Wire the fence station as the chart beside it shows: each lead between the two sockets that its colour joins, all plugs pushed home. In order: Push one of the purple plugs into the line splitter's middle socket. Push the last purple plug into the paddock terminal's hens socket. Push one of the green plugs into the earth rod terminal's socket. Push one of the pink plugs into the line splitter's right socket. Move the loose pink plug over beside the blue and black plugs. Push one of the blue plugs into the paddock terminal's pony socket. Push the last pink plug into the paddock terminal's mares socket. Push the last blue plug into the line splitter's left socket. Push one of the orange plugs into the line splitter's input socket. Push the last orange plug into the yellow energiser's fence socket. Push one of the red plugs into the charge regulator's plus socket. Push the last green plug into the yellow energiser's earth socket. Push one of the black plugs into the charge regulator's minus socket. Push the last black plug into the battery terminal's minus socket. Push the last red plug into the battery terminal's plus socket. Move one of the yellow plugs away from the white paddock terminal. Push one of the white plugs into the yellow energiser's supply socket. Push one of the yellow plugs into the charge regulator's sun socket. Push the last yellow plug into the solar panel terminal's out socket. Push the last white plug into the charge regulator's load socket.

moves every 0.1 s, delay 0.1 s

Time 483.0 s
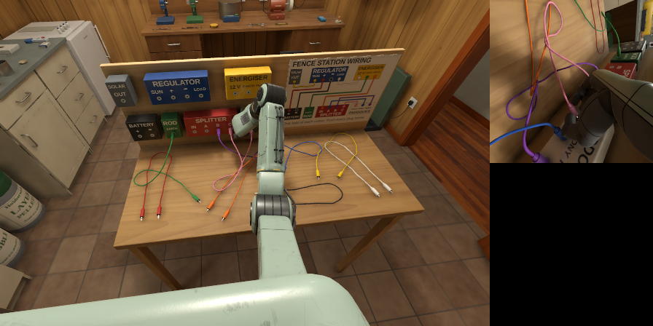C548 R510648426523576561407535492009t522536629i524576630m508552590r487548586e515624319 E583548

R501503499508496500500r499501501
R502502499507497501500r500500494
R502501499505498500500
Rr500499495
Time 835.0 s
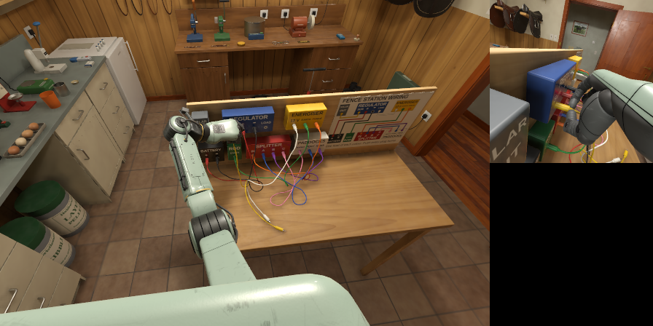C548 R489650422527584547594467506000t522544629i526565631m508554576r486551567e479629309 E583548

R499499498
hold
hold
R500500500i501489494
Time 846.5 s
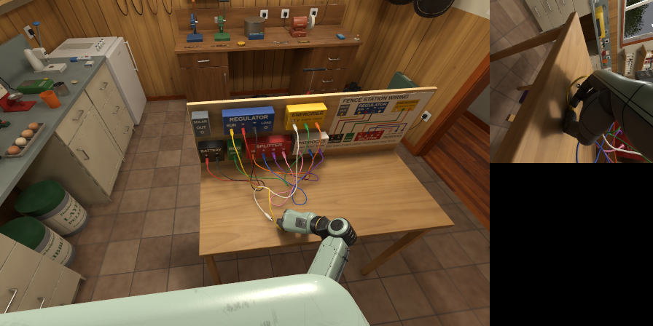C548 R549715359504582558402493517000t522542628i524569630m508554576r486552568e525666255 E583548

Rt500499500i500501500
hold
Rt500498500
Ri499502501
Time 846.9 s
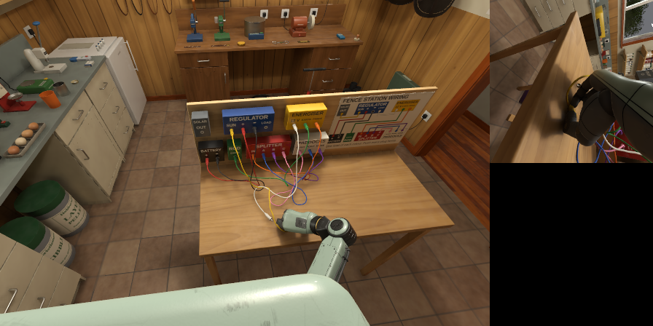C548 R549715359504582557402493517001t522542628i525570629m508554576r486552568e525666255 E583548

Rt500496501i499504501
Rt501491503i499510502m500499504r500499503
Rt501490503i498511502m500499507r500499506
Rt501491502i498510502m500500507r500499506
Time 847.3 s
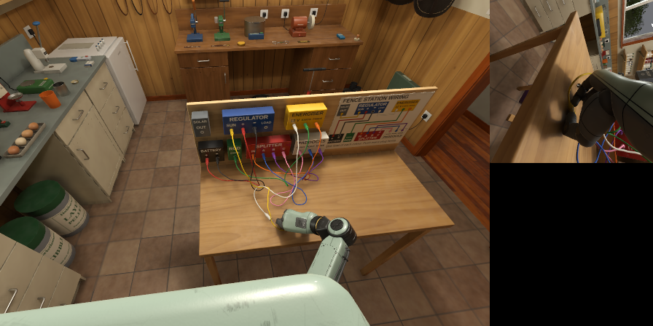C548 R549715359504582557402493516007t521537628i524575629m508553578r486551570e525666255 E583548

Rt502493501i499506501m500500507r500499506
Rt502497501i500502501m500499507r500498507
Rt501500500i500499500r500498505
Rt501504500i500495499m499500500r500499500
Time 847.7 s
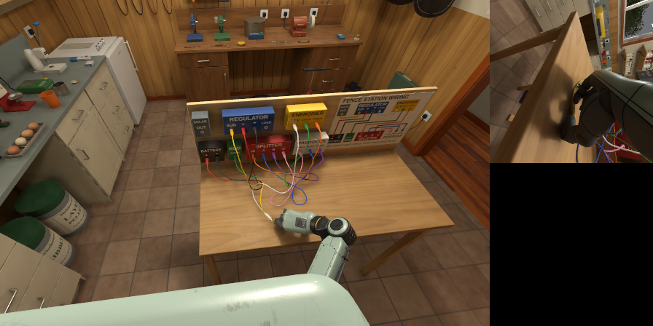C548 R549715360504582557402493516015t521533628i523581630m508552588r486549578e525666255 E583548

Rt501506499i501493498m500500496r500500496
hold
R500501500t502504499i501496499m500500496r500500497
R500497500t501503500i500497500m500500496r500500497
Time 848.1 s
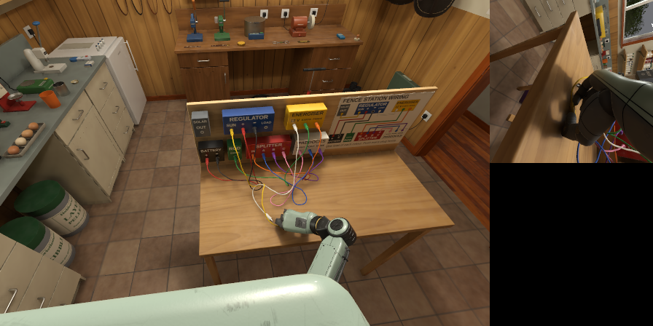C548 R549715359504582557402493517007t522538627i524575628m508552585r486549575e525666255 E583548

R500492500t501501500m500500496r500500497
R500487500t500498501i500502501m500500496r500501497
R499485500t499496502i499504502m500500504r500500503
R499484500t499495502i499505502m500500508r500499507
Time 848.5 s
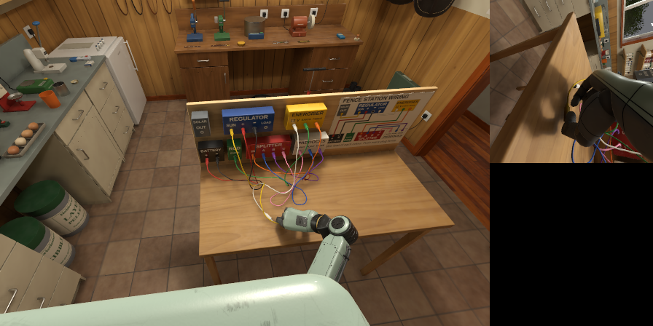C548 R549711359504582557402493517006t523539627i524574629m508552580r486549572e525666255 E583548

R500489501r500500507
R500496501i500501500m500500505r500500504
hold
hold
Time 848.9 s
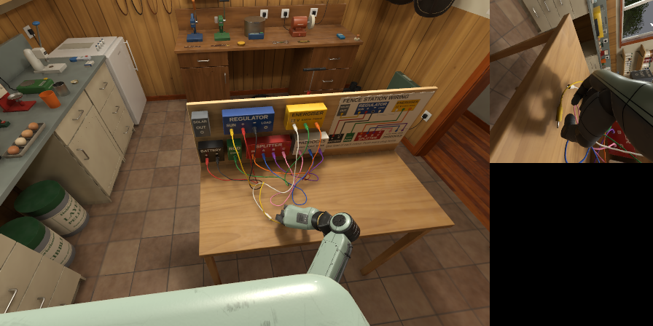C548 R549707360504582557402493517011t522534629i523578630m508552589r486548580e525665255 E583548

hold
R501499500499501501500
R501499500498503501500
R501498500496504502500
R502497500494506503500
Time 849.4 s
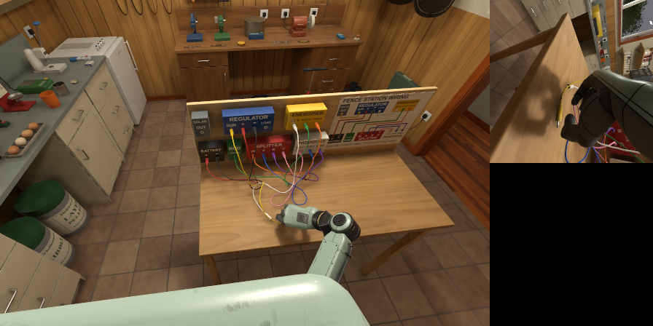C548 R549707359505583556402493519011t522534629i523578630m508552590r486548580e526665256 E583548

R503496501491509503500
R503496501489511504500
R504496501489512504500
R504496502489512504500
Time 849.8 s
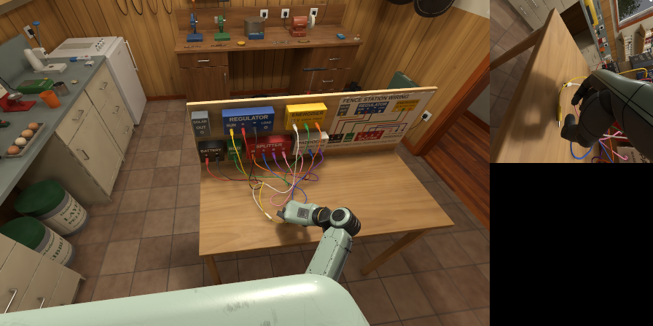C548 R550706359506590544406491532011t522534629i523578630m508552590r486548580e527665258 E583548

R504495502489512505500
R505496501489512505500
R505496501489513505500
R505496502490513505500
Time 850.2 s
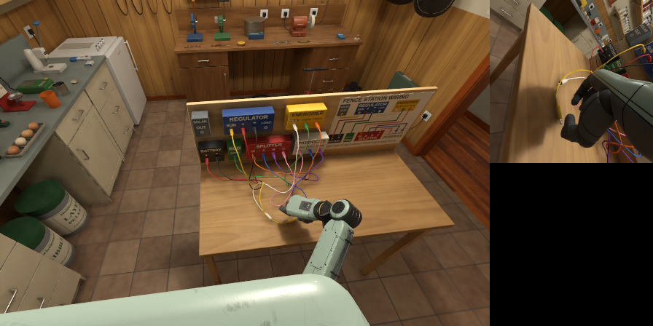C548 R552704358506596527414491551011t522534629i523578630m508552590r486548580e528663262 E583548

R505496502490513505500
R505496502490513505500
R506496502491514505500
R506497501492514505500
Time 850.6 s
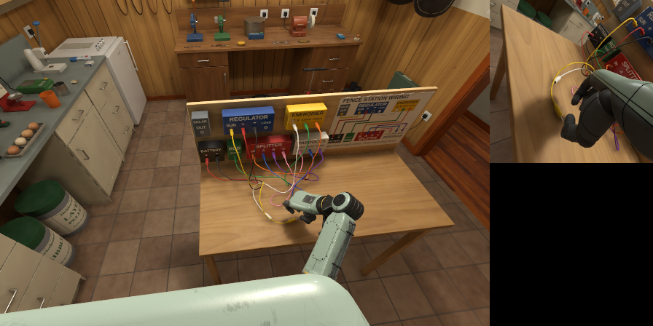C548 R553703358502599511427494568011t522534629i523578630m508552590r486548580e531662266 E583548

R507497501493515505500
R507497501494515505500
R508497501495516504500
R509497501497516504500
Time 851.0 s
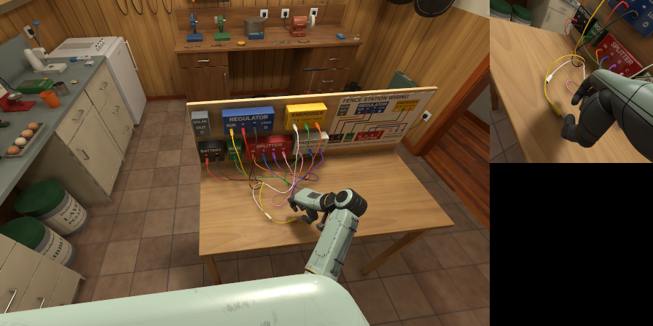C548 R555701357494600500445497584011t522534629i523578630m508552590r486548580e532661267 E583548

R508498500499516504500
R508498500501517503500
R508498500501517503500
R508498500501517503500
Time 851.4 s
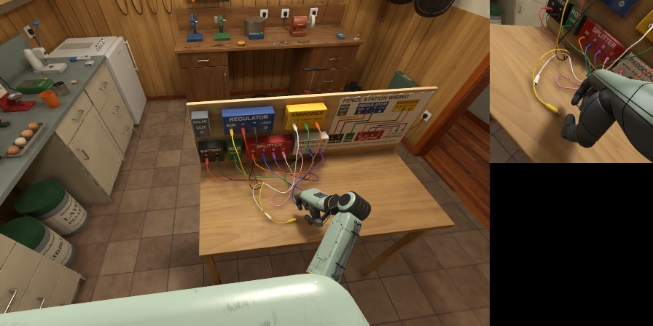C548 R558700358488599500469496595011t522534629i523578630m508552590r486548580e532662265 E583548

R508499501501517502500
R508499501501517502500
R507499500501517503500
R506499500501517503500
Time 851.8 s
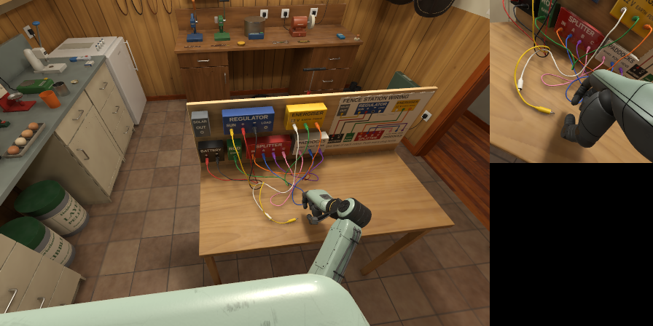C548 R561699359484599505495494600011t522534629i523578630m508552590r486548580e529663261 E583548

R506499500501517502500
R506499500501517502500
R506499500501517502500
R506499500501517502500
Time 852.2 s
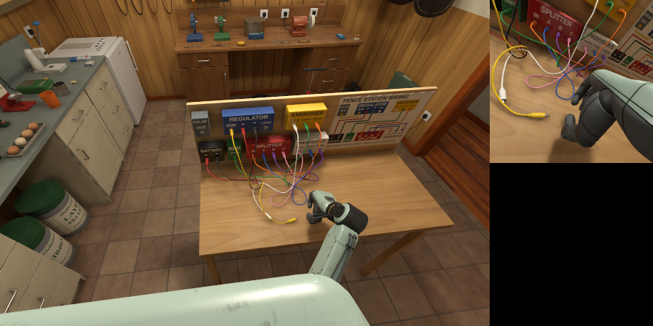C548 R564699359482598511521493597011t522534629i523578630m508552590r486548580e526665257 E583548

R506499500501517502500
R506499500501517502500
R505500500501517502500
R505500500501517502500
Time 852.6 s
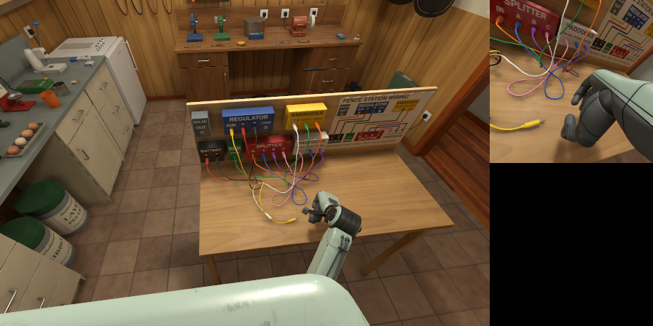C548 R566698360482597517546493588011t522534629i523578630m508552590r486548580e523666254 E583548

R505499500501517502500
R505499500501517502500
R505500500501517502500
R505500500501517502500
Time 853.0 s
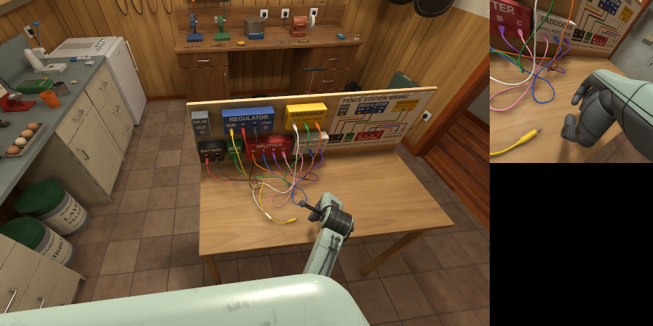C548 R568698361484596523568494573011t522534629i523578630m508552590r486548580e521667252 E583548

R505500500501517502500
R504500500501517502500
R504500501501517502500
R505500501501517502500
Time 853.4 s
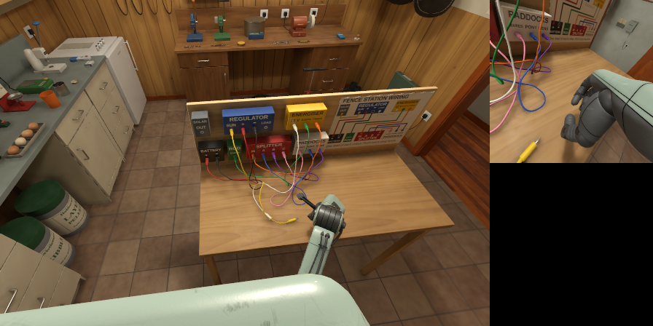C548 R571698362487595529585496552011t522534629i523578630m508552590r486548580e519667252 E583548

R504500501501517501500
R504500500502517501500
R504500500502516502500
R504500500501514502500
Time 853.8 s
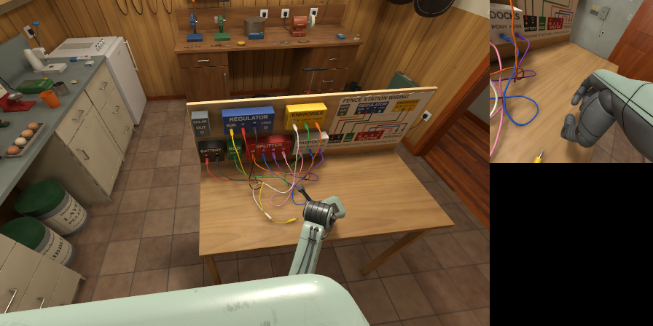C548 R573697363493594534596497528011t522534629i523578630m508552590r486548580e519667254 E583548

R503500501500511501500
R502500501500509500500
R501500500500506500500
R500500500500503500500
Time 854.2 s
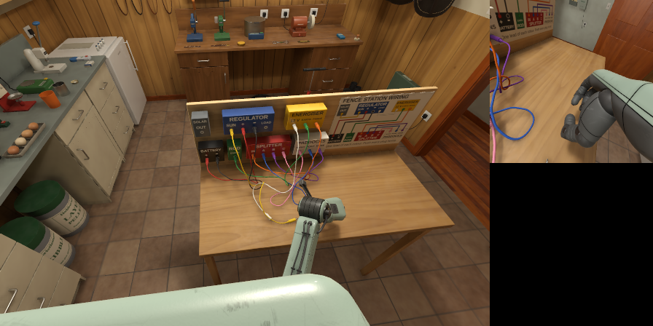C548 R575697363497593536600499510011t522534629i523578630m508552590r486548580e519666257 E583548

hold
hold
B499500500
B492500500
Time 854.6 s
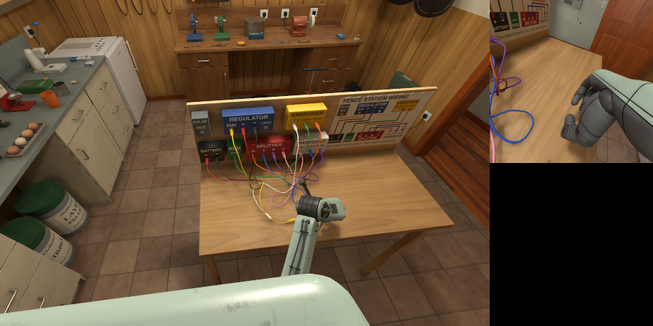C548 R575697364499593536600499507011t522534629i523578630m508552590r486548580e519666257 E583548

B480500500
R498499499 B468500500
B458500500
B451500500
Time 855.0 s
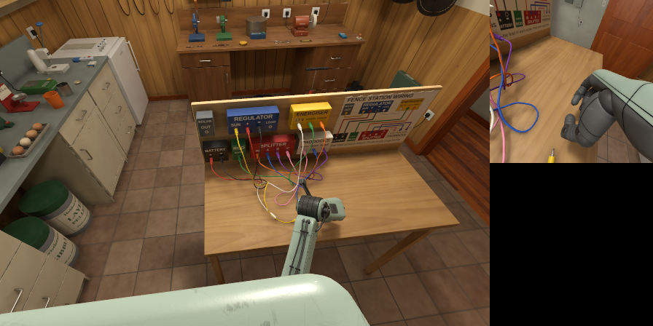C548 R575698363498593536600499507011t522534629i523578630m508552590r486548580e518666257 E583548

B450500500
B454500500
B462500500
B473500500
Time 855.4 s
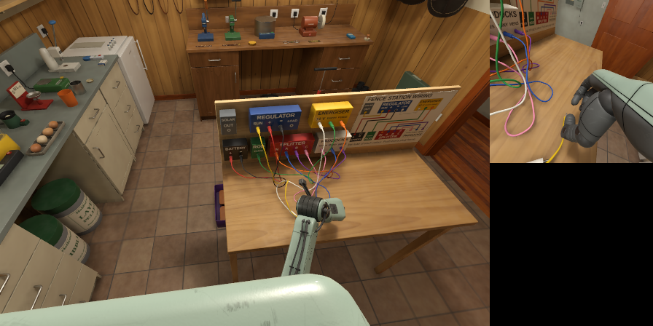C548 R576697363499593536600499507011t522534629i523578630m508552590r486548580e520666257 E583548

B486500500
hold
R503501500500500501500
hold
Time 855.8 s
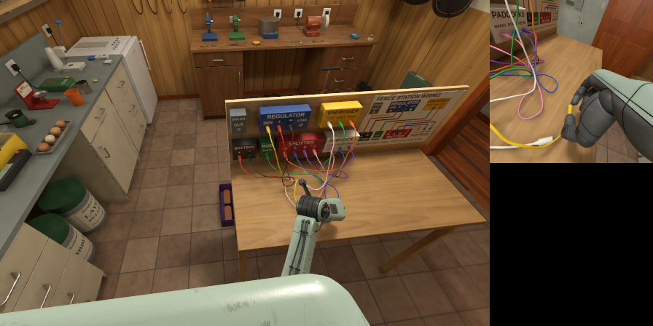C548 R576697363499593536600498507011t522534629i523578630m508552590r486548580e520666257 E583548

hold
hold
hold
hold
